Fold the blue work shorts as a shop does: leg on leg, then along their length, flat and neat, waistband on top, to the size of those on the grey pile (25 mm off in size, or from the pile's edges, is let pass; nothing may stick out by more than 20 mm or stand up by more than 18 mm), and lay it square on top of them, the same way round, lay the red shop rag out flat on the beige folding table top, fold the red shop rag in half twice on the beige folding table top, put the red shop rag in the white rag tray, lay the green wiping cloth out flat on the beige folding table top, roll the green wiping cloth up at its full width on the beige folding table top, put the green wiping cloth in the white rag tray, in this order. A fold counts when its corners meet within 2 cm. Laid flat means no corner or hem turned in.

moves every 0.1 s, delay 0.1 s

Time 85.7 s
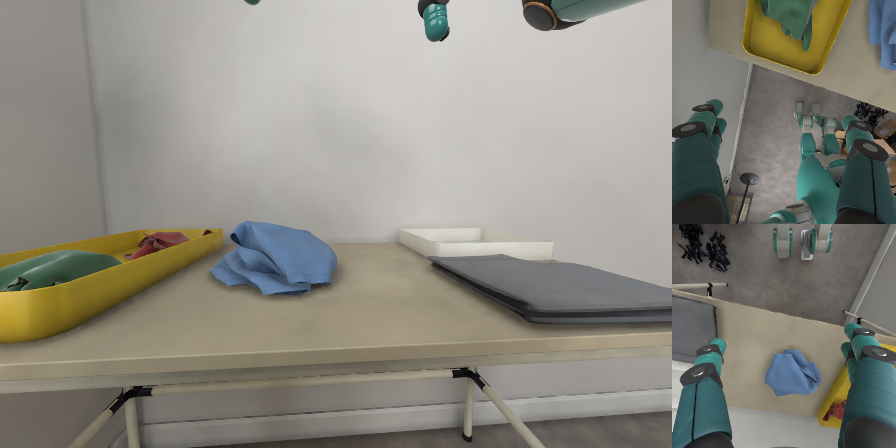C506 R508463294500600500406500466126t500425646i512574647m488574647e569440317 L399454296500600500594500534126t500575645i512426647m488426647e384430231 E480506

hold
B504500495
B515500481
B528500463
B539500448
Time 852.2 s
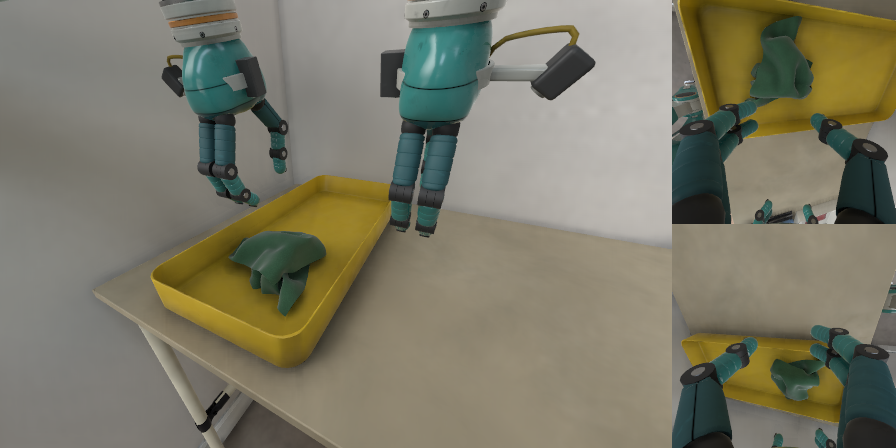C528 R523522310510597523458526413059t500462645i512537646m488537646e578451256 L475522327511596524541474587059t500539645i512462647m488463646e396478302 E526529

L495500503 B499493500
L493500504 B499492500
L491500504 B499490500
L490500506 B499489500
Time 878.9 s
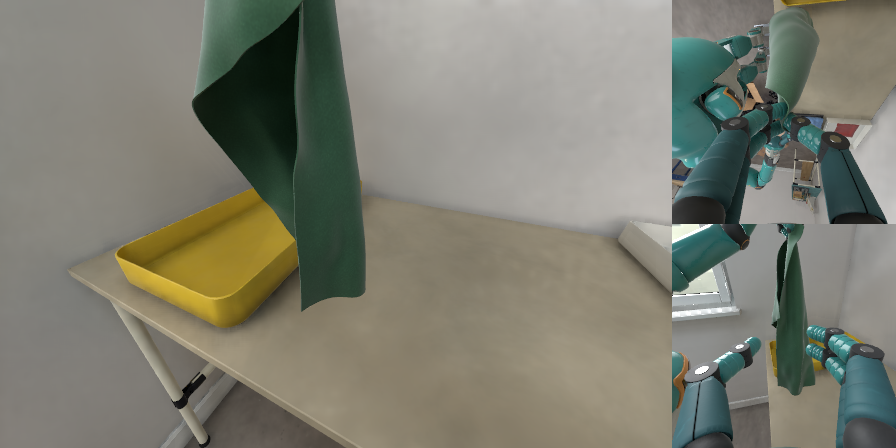C528 R529485275420504559560500580050t500466646i512533647m488533647e626475185 L495447308520594474553512584000t500505646i512497647m488495647e423433305 E526529

hold
hold
hold
E497487
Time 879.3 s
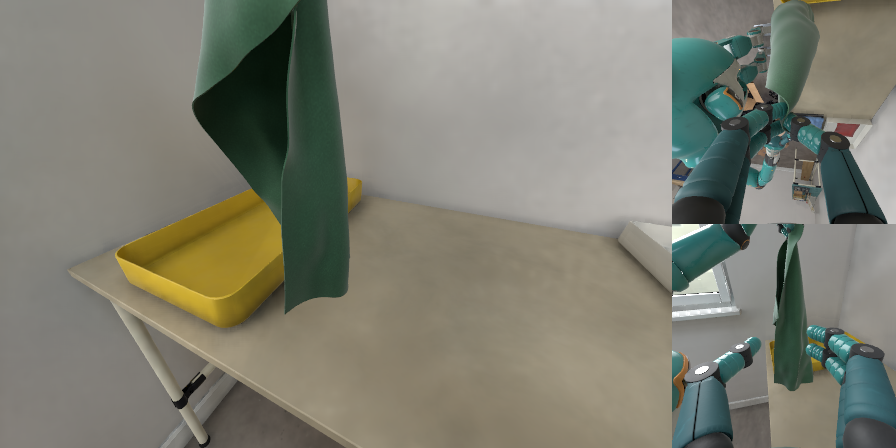C528 R529485275420504559560500580050t500466646i512533647m488533647e626475185 L495447308520594474553512584000t500505646i512497647m488495647e423433305 E526529

E492461
E486430
E482408
E481407
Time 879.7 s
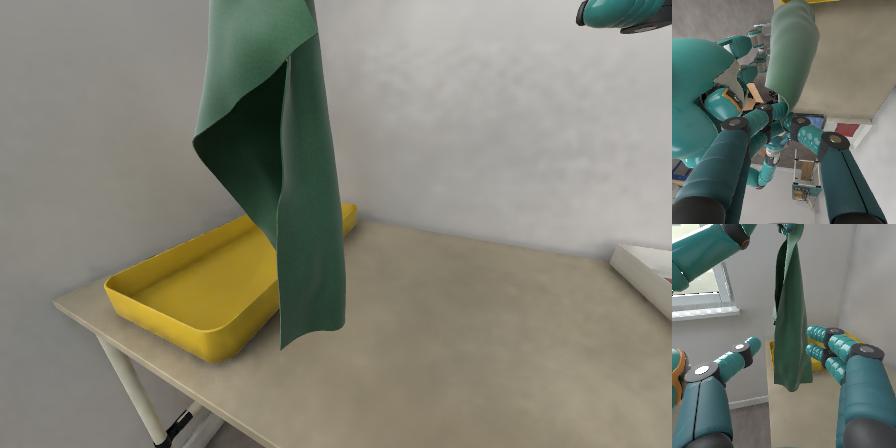C523 R528485278418504557557500582050t500466646i512533647m488533647e628476191 L493447310521594474551512585000t500505646i512497647m488495647e421433304 E524521

E485427
hold
hold
hold
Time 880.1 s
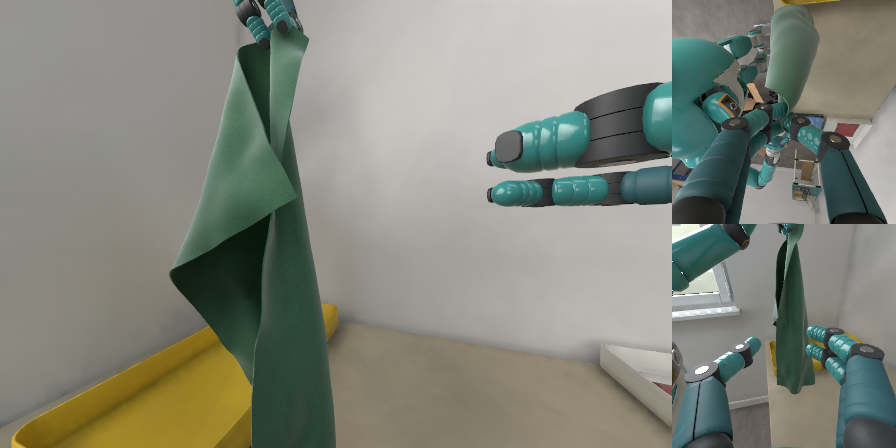C502 R526489280415504552552500585050t500466646i512533647m488533647e631480198 L489452309522594476546512588000t500505646i512497647m488495647e418438300 E520501

hold
hold
hold
hold
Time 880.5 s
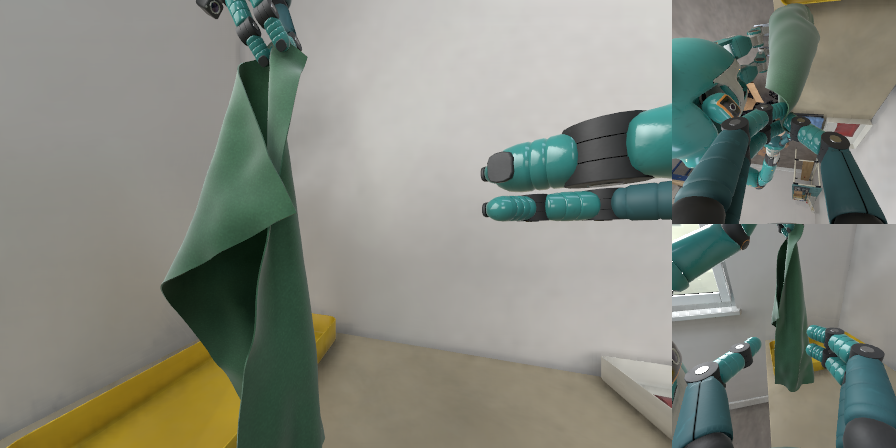C500 R523493279413504550550500587050t500466646i512533647m488533647e630484201 L485456308523594476543512589000t500505646i512497647m488495647e414442296 E520500

hold
hold
hold
hold
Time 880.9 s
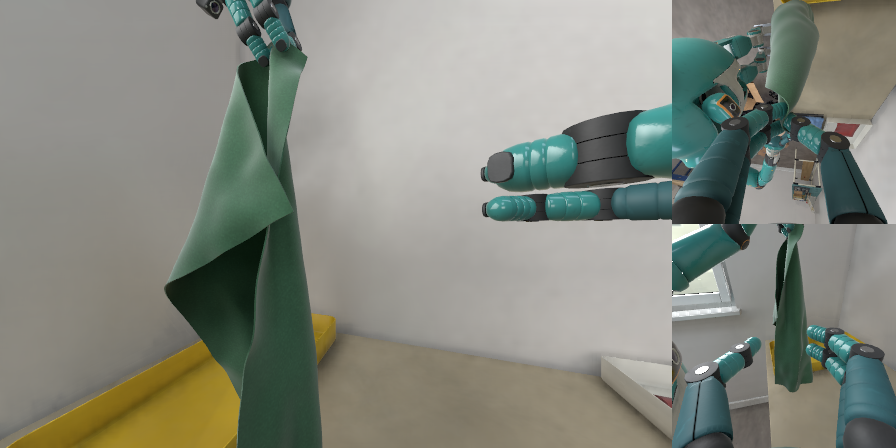C500 R523493279413504550550500587050t500466646i512533647m488533647e630484201 L485456308523594476543512589000t500505646i512497647m488495647e414442296 E520500

hold
hold
hold
hold
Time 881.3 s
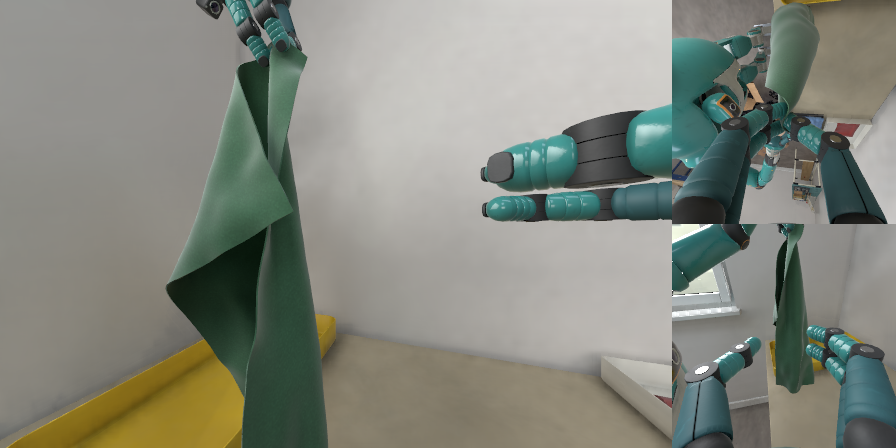C500 R523493279413504550550500587050t500466646i512533647m488533647e630484201 L485456308523594476543512589000t500505646i512497647m488495647e414442296 E520500

hold
hold
hold
hold
